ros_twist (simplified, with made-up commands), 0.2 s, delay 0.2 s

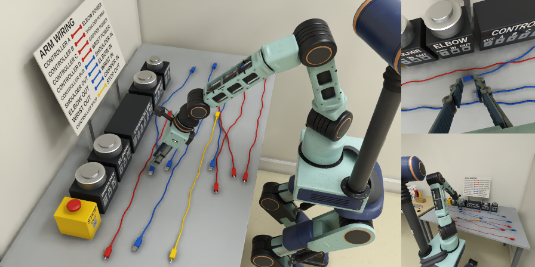R 551 175 62, 49 3 -87, 6 -100 0, 29. Base. Camera 188 1059 1055, 17 -71 -68, -97 -24 0

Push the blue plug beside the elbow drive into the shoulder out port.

twist: {linear: {x: 0.005, y: -0.007, z: 0.001}, angular: {x: 0.02, y: 0.01, z: 0.75}}
gripper: {position: 0.025}
cmd_vel: {linear: {x: 0.000, y: 0.000}, angular: {z: 0.00}}
